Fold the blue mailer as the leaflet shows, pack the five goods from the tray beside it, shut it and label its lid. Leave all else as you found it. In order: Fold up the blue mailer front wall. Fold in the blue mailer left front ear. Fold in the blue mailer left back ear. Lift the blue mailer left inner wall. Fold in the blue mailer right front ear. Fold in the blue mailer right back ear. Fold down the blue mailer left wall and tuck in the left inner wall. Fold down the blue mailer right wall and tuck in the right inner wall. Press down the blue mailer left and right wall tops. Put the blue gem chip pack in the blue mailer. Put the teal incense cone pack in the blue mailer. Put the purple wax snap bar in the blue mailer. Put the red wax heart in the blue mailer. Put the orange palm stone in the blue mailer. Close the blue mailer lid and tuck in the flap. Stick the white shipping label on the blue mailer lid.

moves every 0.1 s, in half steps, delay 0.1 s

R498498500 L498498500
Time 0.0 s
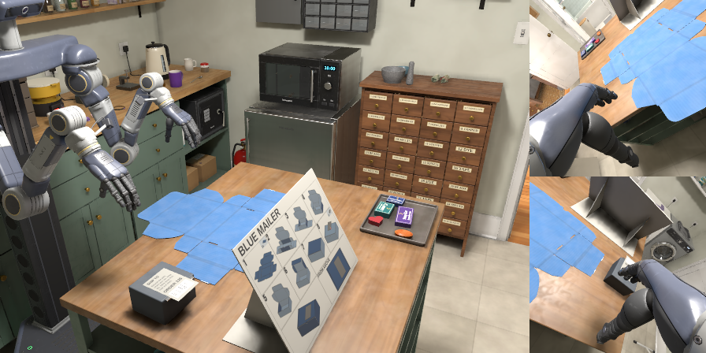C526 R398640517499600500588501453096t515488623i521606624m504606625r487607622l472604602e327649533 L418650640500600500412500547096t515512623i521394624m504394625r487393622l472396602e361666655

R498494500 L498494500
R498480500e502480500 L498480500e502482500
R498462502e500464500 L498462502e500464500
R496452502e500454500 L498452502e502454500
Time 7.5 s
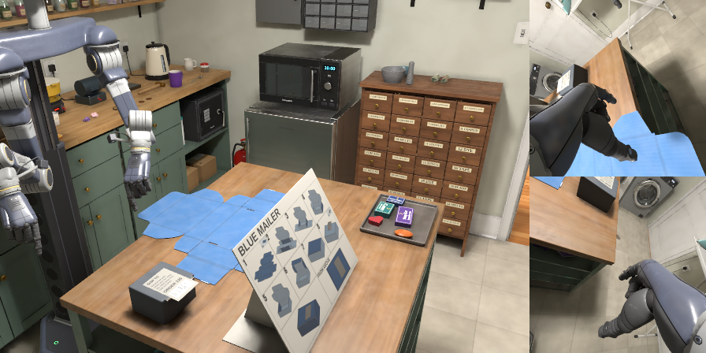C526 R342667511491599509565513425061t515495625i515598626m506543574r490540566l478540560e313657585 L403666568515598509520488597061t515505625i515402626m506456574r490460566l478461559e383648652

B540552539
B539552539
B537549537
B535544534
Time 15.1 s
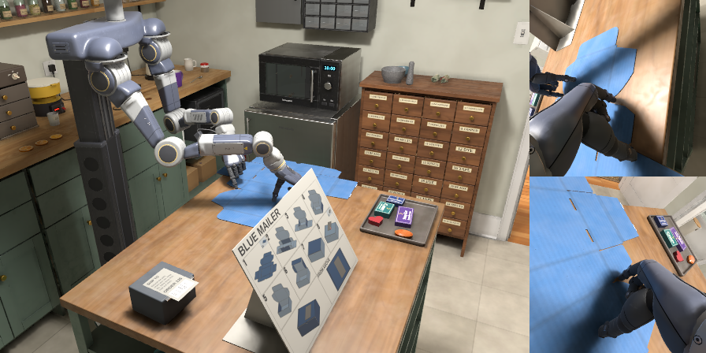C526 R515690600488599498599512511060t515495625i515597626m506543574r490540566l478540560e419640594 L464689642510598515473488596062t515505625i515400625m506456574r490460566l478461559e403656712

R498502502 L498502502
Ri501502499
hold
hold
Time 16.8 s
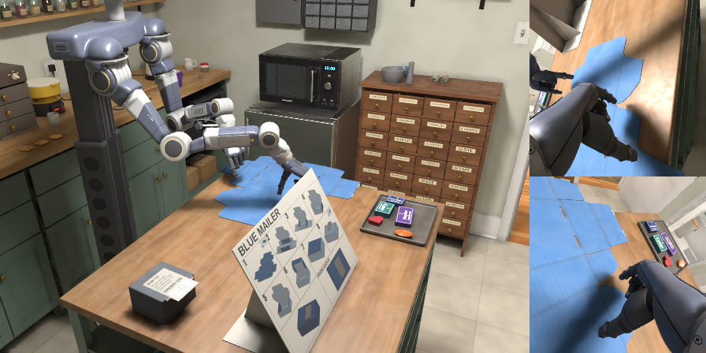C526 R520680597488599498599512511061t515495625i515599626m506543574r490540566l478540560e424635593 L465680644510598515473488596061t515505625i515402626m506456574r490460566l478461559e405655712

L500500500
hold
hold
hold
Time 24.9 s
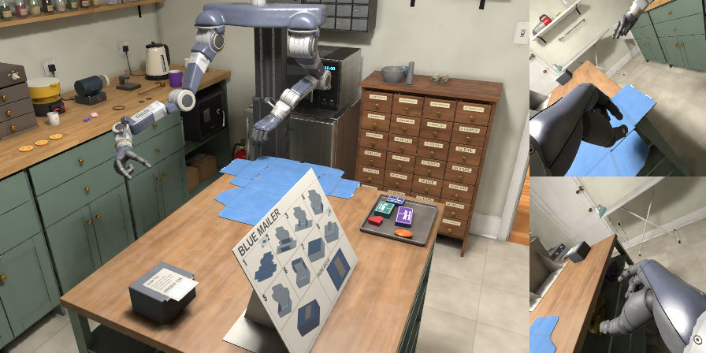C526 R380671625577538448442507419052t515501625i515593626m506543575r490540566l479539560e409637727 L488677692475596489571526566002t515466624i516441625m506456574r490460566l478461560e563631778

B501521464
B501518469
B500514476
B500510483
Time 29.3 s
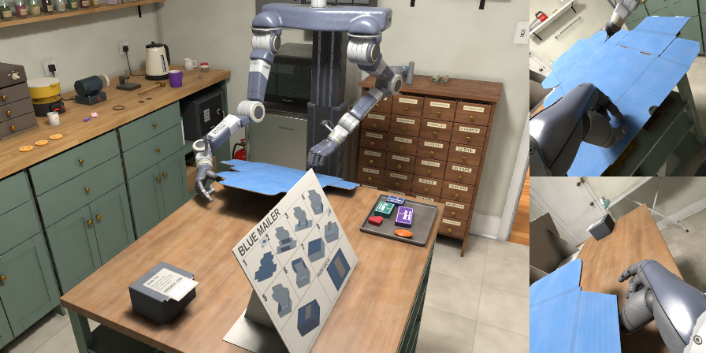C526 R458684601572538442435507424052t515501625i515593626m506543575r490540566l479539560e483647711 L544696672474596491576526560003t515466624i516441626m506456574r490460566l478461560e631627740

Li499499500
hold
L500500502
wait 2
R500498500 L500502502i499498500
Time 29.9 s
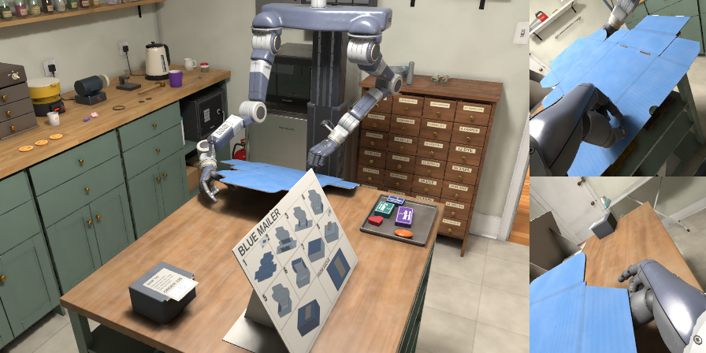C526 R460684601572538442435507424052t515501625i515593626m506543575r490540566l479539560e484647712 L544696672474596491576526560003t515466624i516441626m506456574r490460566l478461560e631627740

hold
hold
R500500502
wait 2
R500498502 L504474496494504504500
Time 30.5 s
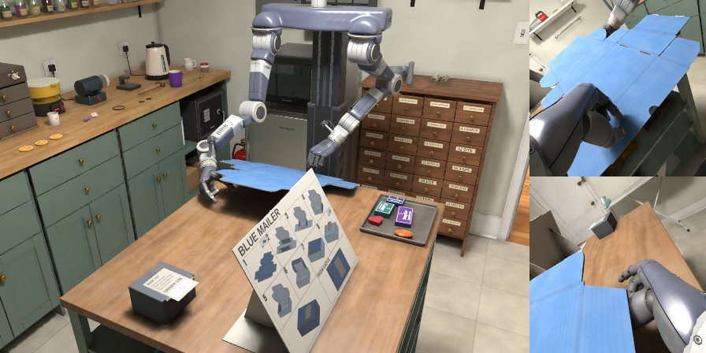C526 R460684601572538442435507424052t515501625i515593626m506543575r490540566l479539560e483647711 L544696672474596491576526560003t515466624i516441625m506456574r490460566l478461560e631627740

L506450488488508508500
L504444484486508510500i500500499
L498450480484506514500i500501500
L489466470482504518500
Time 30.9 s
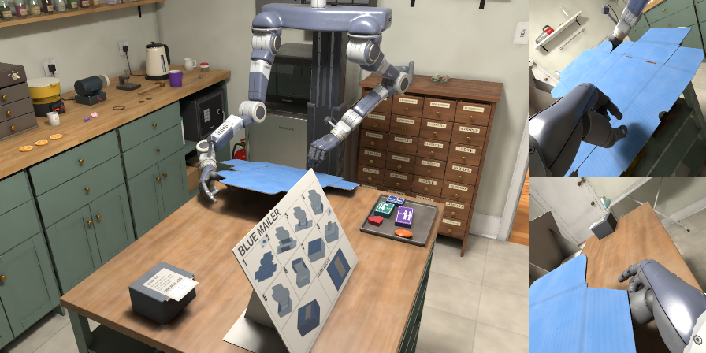C526 R459684601572537442435507424052t515501625i515593626m506543575r490540566l479539560e483647711 L545688669469594485577534554003t515466624i516440625m506456574r490460566l478461560e638624735

L477480460480504520500
Rt500499499 L467490449478502524500
L463496445476500526500
L463498447476498526500
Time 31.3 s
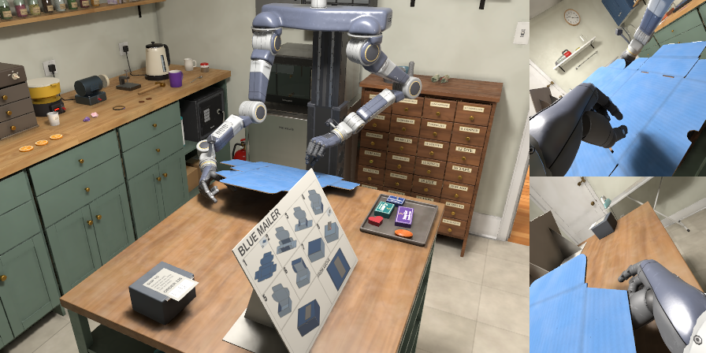C526 R460684601572538442435507424053t515501625i515593626m506543575r490540566l479539560e483647711 L539682660455585473572552546003t515466624i516440626m506456574r490460566l478461560e646627719

L467500451478498524500
L473508464484500520500
L480518476488500514500
L490528490
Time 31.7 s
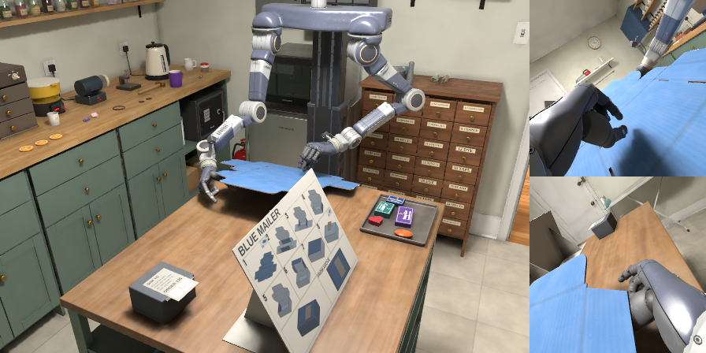C526 R459684600572538442435507424053t515500624i515593626m506543575r490540566l479539560e484647711 L531682649441571461561571536003t515466624i516441626m506456574r490460566l478461560e644635703

Rt500500501 L498534498
L500538500e490510480
R502492504500498502500 L500538500t501503501e490510480
R508464510498492508500 L500528500t501507503e490510490
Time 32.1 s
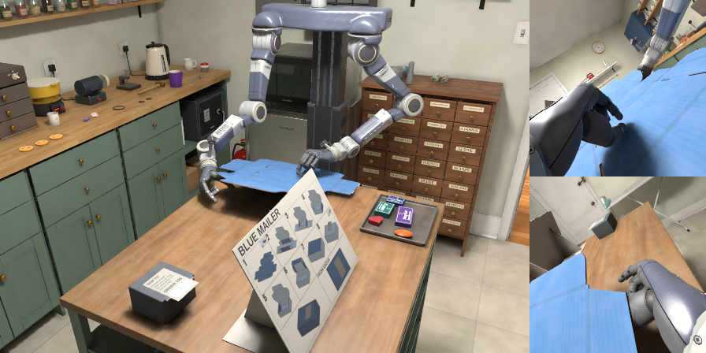C526 R460684601572537442435507424054t515500624i515593626m506543575r490540566l479539560e484647711 L530688647439568459558574534000t514460622i516441626m506456574r490460566l478461560e641638698

R516434520494484514500 L500518500t501512504
R523422532492484512500 Lt501516505
R525426540494488510500 Lt501519506
R529432546496492508500 L498514502t501522506
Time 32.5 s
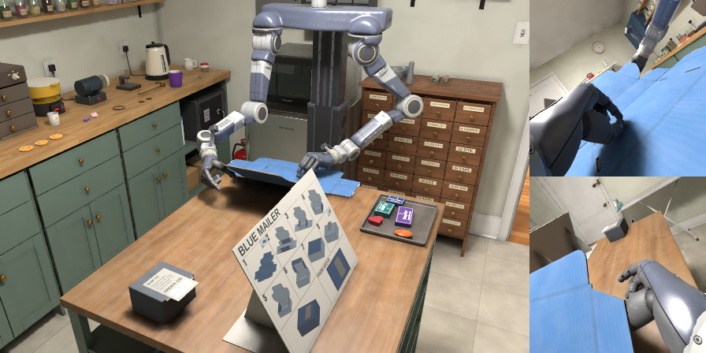C526 R463672605574541447442499419053t515500625i515593626m506543575r490540566l479539560e485650716 L530690647439567458558574534000t515454621i516440626m506456574r490460566l478461560e641638697

R531438549498492506500t501500500 Lt501524506
R535446555498490506500 Lt501524505
R535452559496492508500t502500499 Lt502526505
R535460565496492508500 Lt502527505
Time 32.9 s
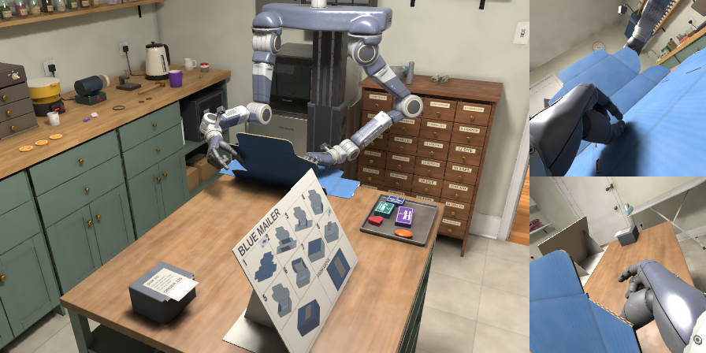C526 R469659616575544450447494415053t514501625i515593626m506543575r490540566l479539560e490654725 L530690646439567458558574534000t515457622i516440626m506456574r490460566l478461560e641639697

R535466569496492508500 Lt502529505
R535474573496492506500t502498500 Lt502530504
R537480573496492506500t502497500 Lt502531504
R537490573496494506500 Lt502532504
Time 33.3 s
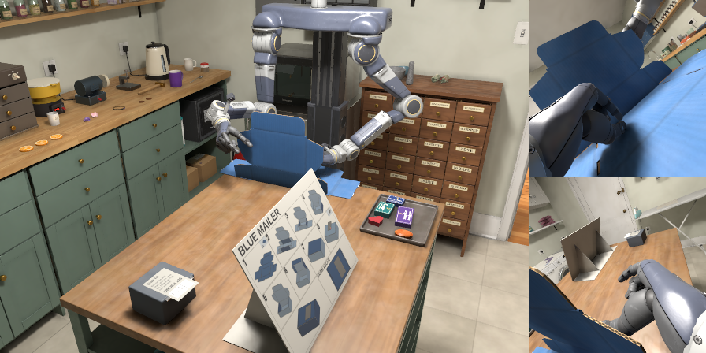C526 R477652631575547453452488413051t515502624i515593626m506543575r490540566l479539560e495657736 L530690646438567458557574534000t515459623i516440626m506456574r490460566l478461560e641639697

R539498573496494506500t501497500 Lt502532504
R539510573496494506500 Lt502533503
R537518571496494506500t500497500 Lt502534503
R533526565496494506500 Lt502534503
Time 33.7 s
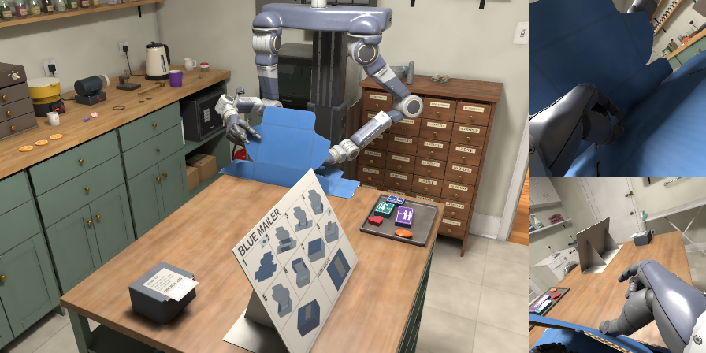C526 R486652647574550454457483412053t516501624i515593626m506543575r490540566l479539560e503657751 L530689646438566458557575534000t515461623i516440626m506456574r490460566l478461560e641639697

R529526554496494506500 Lt503534503
R517516532 Lt503534503
Rt499498499
R500500500500498500500 Lt503535503
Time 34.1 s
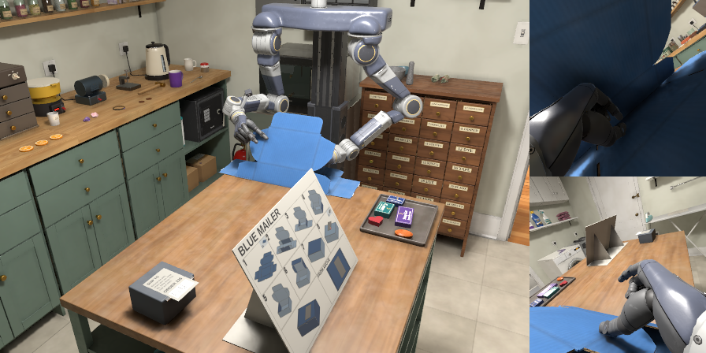C526 R492656658573551455460479411054t516500625i515593626m506543575r490540566l479539560e510655763 L529689646438566458557575534000t515462623i516440626m506456574r490460566l478461560e640639697

hold
Lt503536503
Rt498499500
Lt503537503
R500502500
hold
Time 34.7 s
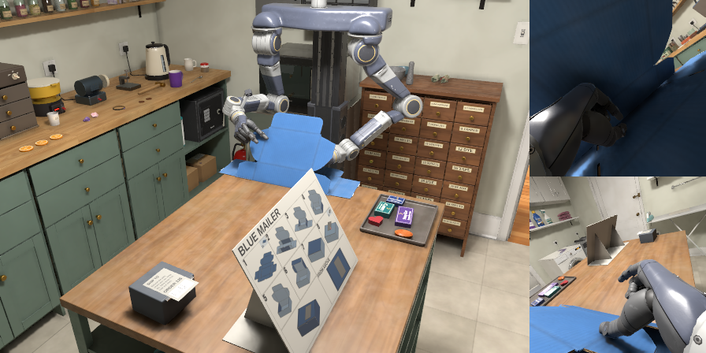C526 R492656658574551456461479410054t516499624i515593626m506543575r490540566l479539560e510655762 L529689646438566458557575534000t515463624i516440626m506456574r490460566l478461560e641639697

Rt498500500 Lt504536502
hold
Lt504535502
hold
R482494494500502498500t499500500 Lt504535502
R450484483502504496500
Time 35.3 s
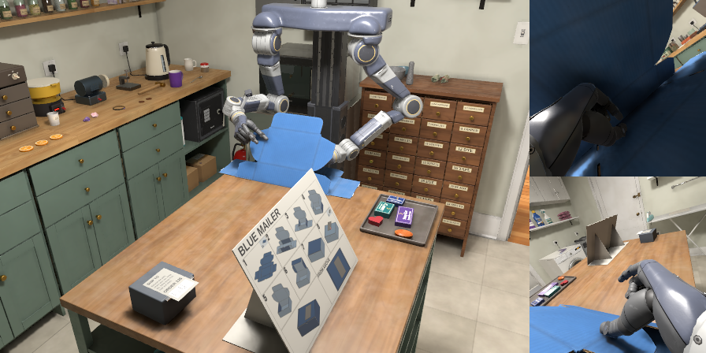C526 R492657658574551456461479410053t515500624i515593626m506543575r490540566l479539560e510655762 L529689646438566458557575534000t515463623i516440626m506456574r490460566l478461560e641639697

R424478477504504494500
R416478479502504494500
R412482487502504496500
R408486494502504496500
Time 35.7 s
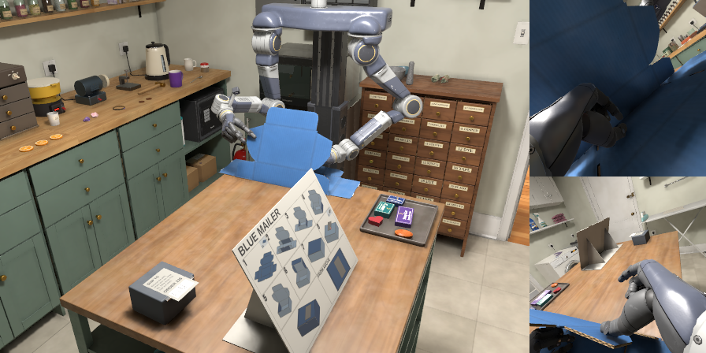C526 R475652653574549454457482411053t514501624i515593626m506543575r490540566l479539560e501657746 L529689646438566458557575534000t515464623i516440626m506456574r490460566l478461560e641639697

R422492501502502498500t500499500 Lt504535503
R452496503502500500500
R486504504504498506500t501500500 L508508512504502496500
R516516506510496512500 L512480522506502498500
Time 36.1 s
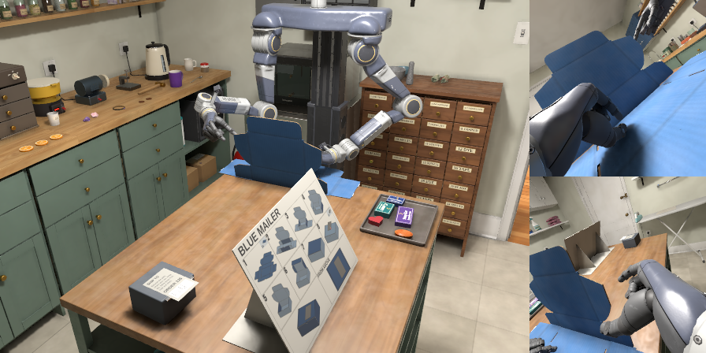C526 R461651653575548454456484412054t514500624i515593626m506543575r490540566l479539560e495657738 L529689646438566458557575534000t515464623i516440626m506456574r490460566l478461560e641639697

R540524505514494518500 L523468536512500500500
R556528501516492524500 L537474551520500506500t502523500
R564532501516492528500 L545486561526502510500t500510500
R568532503518492528500 L549494569530502514500t499499500
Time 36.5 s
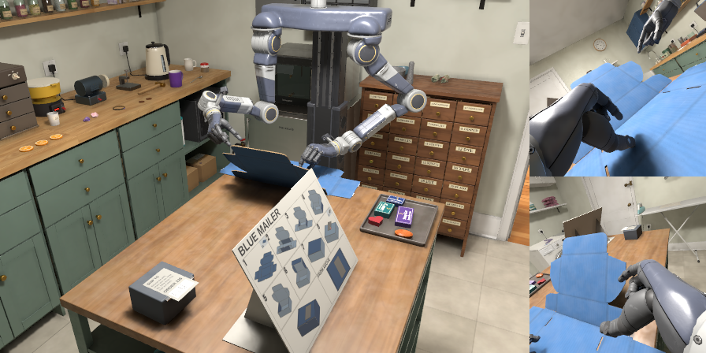C526 R470657653568564464463488408053t515500624i515593626m506543575r490540566l479539560e499657743 L535683654436569466555572542030t519493626i516440626m506456574r490460566l478461560e649630701

R568532503520490528500 L551496571534500517500t497484500e540446487
R566534501518490528500 L551494569534500517500t497475499e536448481
R566536501518490526500 L545498565530500514500t497477498e528456478
R570534505520490526500 L539506559526500514500t499485498
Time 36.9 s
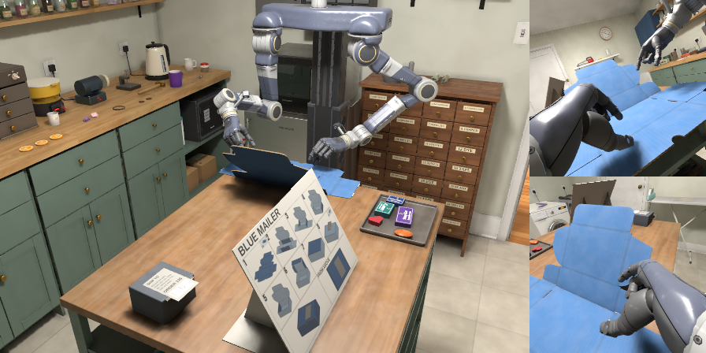C526 R484665654554581479472494404053t515500624i515593626m506543575r490540566l479539560e502657749 L546681670428567482547566559013t516477626i516440626m506456574r490460566l478461560e657619698

R570534503518490526500 L525528544518500514500
R570538499516492524500 L509558530502502516500t500497499
R572542487512494520500 L500558518494502514500
R576546475510496514500 L496530510
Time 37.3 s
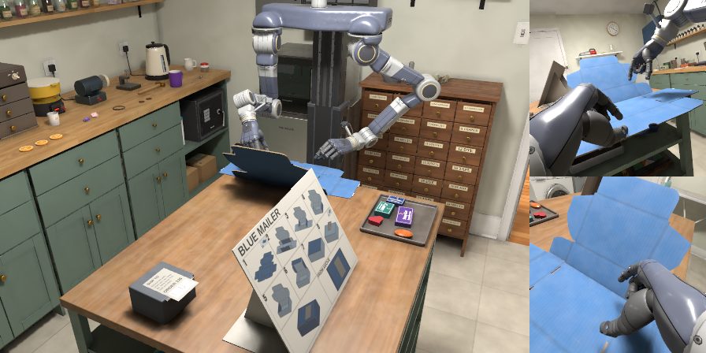C526 R497673655541591492478501403053t515500624i515593626m506543575r490540566l479539560e502657752 L550688678421561488540565564003t515467625i516440626m506456574r490460566l478461560e655622695

R577548465506496508500
R573548459502498504500
R555538469
R526518486
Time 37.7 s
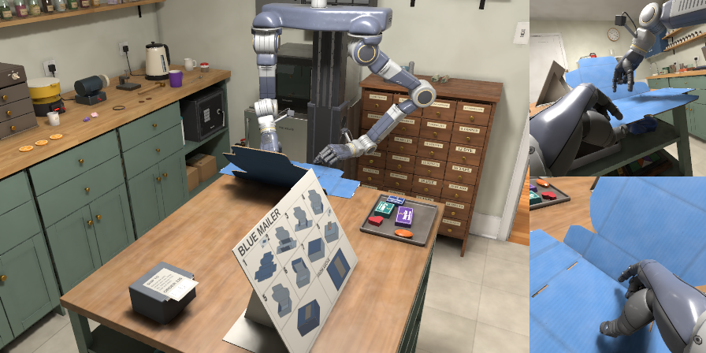C526 R515684647533594498480505402053t515500624i515593626m506543575r490540566l479539560e499657748 L549691679420558488539567563002t515466624i516441626m506456574r490460566l478461560e653625695

hold
R498498502
hold
hold
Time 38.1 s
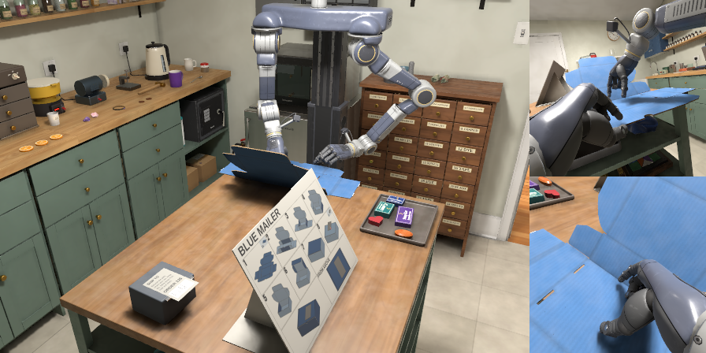C526 R516686646534594498480505402053t515500624i515593626m506543575r490540566l479539560e499657748 L550691679420558488539567563002t515466624i516441626m506456574r490460566l478461560e653625695

hold
R498498502
hold
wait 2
R494510492500498500500t500509500i500492500 L498500498500498500500t500508500i500492500
